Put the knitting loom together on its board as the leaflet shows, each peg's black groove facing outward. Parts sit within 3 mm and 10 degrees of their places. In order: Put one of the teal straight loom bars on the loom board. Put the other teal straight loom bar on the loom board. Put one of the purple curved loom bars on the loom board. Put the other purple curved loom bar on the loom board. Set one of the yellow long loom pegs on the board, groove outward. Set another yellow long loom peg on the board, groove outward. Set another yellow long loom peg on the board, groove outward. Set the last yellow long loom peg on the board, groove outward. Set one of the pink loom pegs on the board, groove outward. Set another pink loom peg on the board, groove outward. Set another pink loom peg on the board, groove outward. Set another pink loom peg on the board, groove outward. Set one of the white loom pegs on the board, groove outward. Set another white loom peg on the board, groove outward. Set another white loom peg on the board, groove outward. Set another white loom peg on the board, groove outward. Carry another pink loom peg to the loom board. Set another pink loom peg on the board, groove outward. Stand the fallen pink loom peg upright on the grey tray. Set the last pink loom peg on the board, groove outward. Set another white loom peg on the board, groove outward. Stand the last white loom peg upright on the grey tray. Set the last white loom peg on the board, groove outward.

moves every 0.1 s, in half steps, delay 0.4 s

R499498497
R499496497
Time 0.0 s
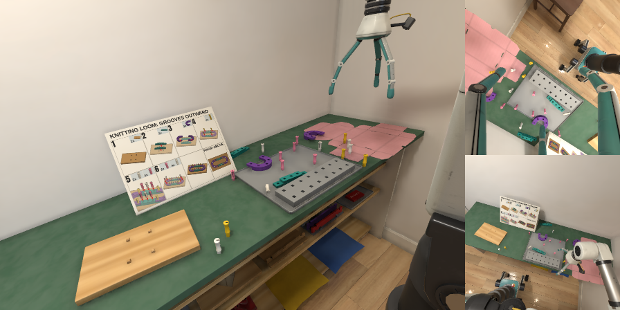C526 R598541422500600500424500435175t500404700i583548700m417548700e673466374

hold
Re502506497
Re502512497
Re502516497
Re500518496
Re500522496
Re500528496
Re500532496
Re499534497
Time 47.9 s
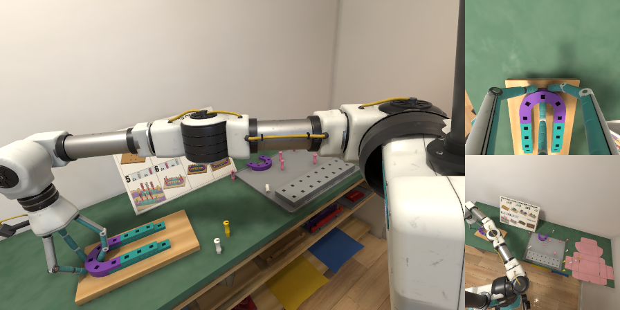C526 R394610338503600505506495600028t500481699i517510699m481511699e480541355

hold
Rm514492495
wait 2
R504498499
Rt499505498m513492495
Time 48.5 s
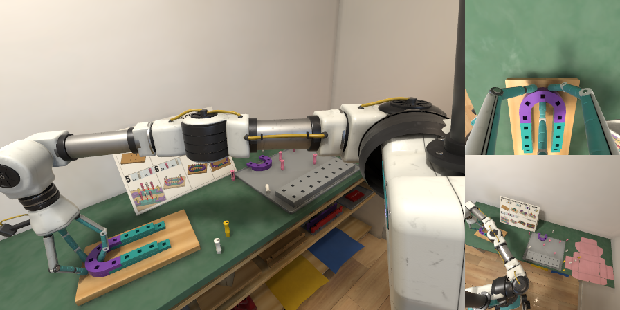C526 R395610338503600505505495600028t500480699i518510699m482511699e480541356

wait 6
Rt500504499i491500498m510494497
Rt500501500i497500499m504498499
Rt500499500i501500500m499500500
Rt500499500i501501500m499501500
Rt500498500i501501500m499501500
Rt500498500i502502500m498501500
Rt500497500i503502500m497501500
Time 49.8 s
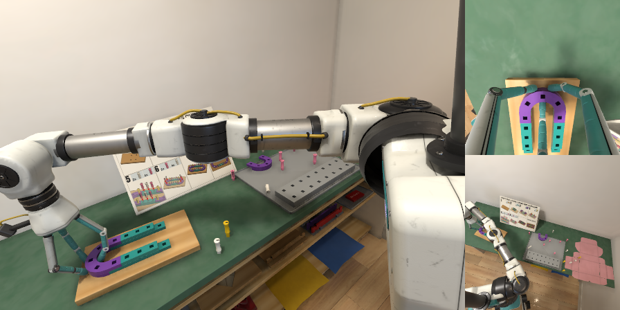C526 R395610338503600505506495600031t500479699i519510699m480512699e480541356

Ri502502500m498501500
Rt500498500i502501500
Rt500498500i501501500m499501500
R504494499i501501500
R506476500t500498501i501501500
R510454502
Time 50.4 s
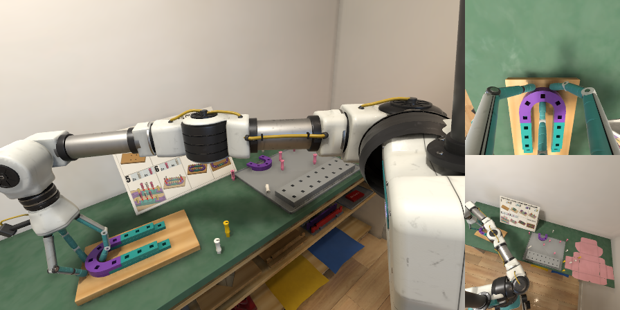C526 R395610338503600505506495600038t500475699i522513699m478513699e480541356

R527440519
R551440538500502500500t500499500i501501500m499501500
R578456565498504501500t500493500i506503500m494503500
R601474583497506500500i506503500m494503500
R615488594497506500500
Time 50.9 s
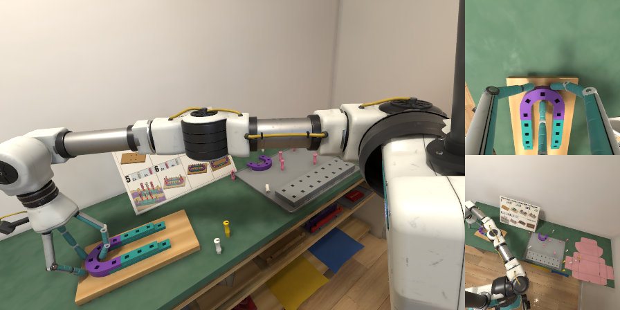C526 R395607339503600505506495600041t500473699i523514699m477514699e480539356

R619496598499506498500
R619498598499506498500
R621498597499508498500
R619498596499508498500
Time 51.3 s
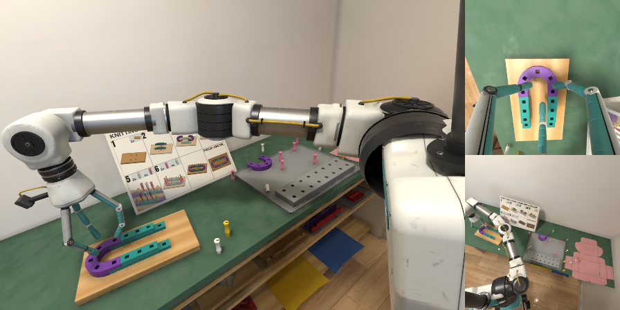C526 R406599348502600505507495600052t500467700i528516699m472516699e487536380

R618498597499508498500
R618500597497506497500
R618500597497506497500
R618498597499506498500
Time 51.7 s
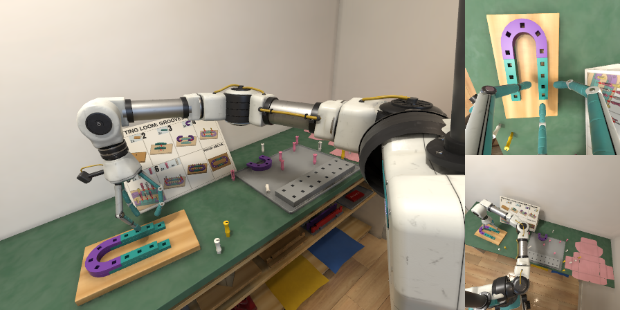C526 R429599367501600504512496599055t500466700i529517699m471517699e507538412

R617496595499506498500
R617498595499508498500
R617498595499508498500
R617498595
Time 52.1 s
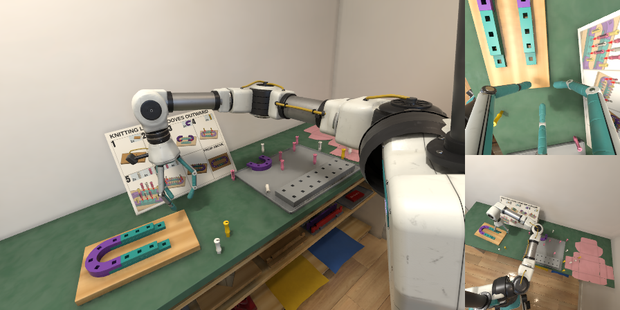C526 R450599385501600503516497599055t500466700i530517699m471517699e528541428

R618496597500506500500
R618498597500506500500
R618498597499508498500
R615498597499506498500
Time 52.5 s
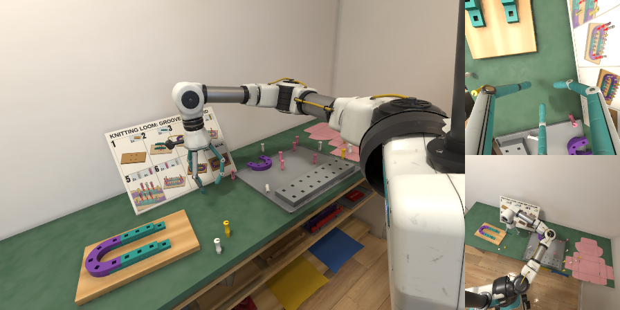C526 R470599402501600502520498598055t500466700i530517699m471517699e552542438

R615498597499506498500e640500495
R617498595500506500500e637498486
R617496595500508500500e631498479
R610500590500506500500
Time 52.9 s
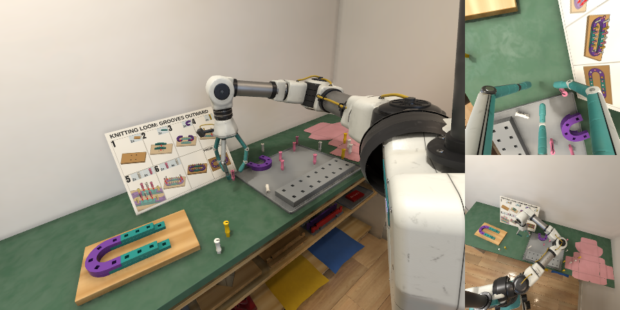C526 R488599417500600502523498597055t500466700i530517699m471517699e571544441

R602504584500506500500
R578518562500504500500
R548530538
R520530515
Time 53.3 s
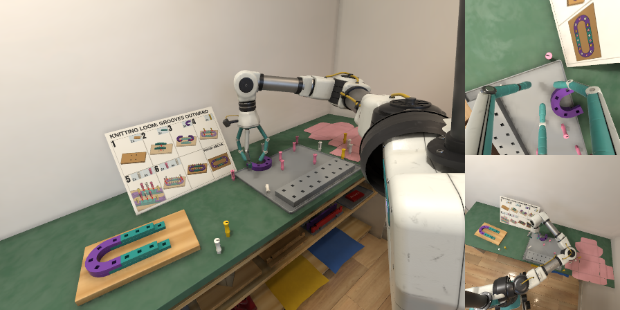C526 R511599436500600500528500596055t500466700i530517699m471517699e601543437

hold
hold
hold
hold
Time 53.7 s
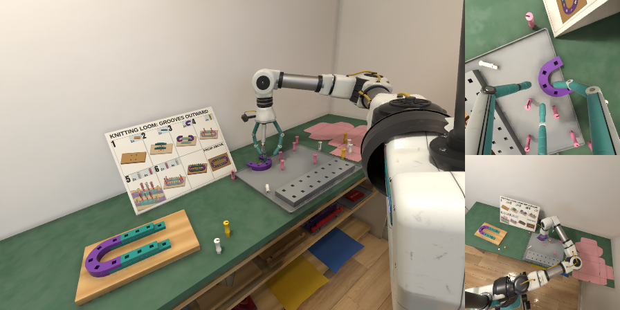C526 R523603447500600500530500595055t500466700i530517699m471517699e611544434

hold
hold
R497496497
R496496495
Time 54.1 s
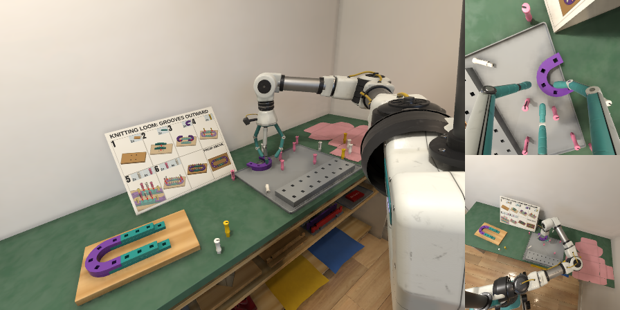C526 R524604447500600500530500595055t500466700i530517699m471517699e611544434

hold
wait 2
R499518496
R497538497500502500500
R499552496
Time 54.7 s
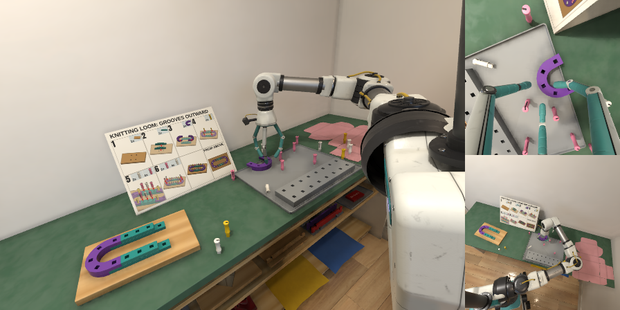C526 R523604447500600500530500595055t500466700i530517699m471517699e610544434

R500548497
R500530497
hold
hold
R500498497t500503500i498499500m502499500
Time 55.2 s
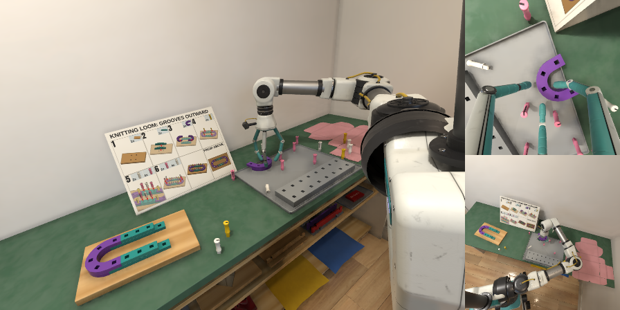C526 R523611447500600500531500595055t500466700i530517699m471517699e611545434

Rt500509500i493496500m507496500
Rt500512500i490494500m510494500
Rt500511500i490494500m510494500
Rt500504499i496498499m504498499
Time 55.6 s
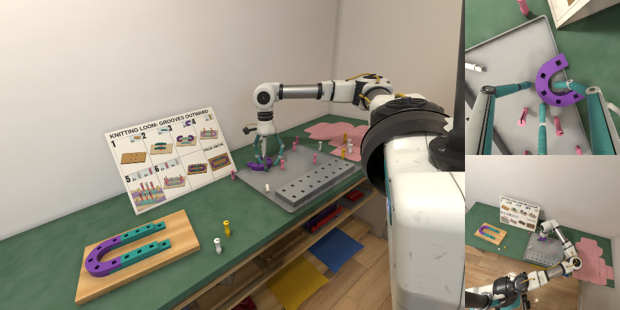C526 R523614447500600500531500595055t500466700i529517699m471517699e611545434

Rt500508497i491495497m509495497
Rt500510497i488493496m511494496
hold
Rt500507498i488492496
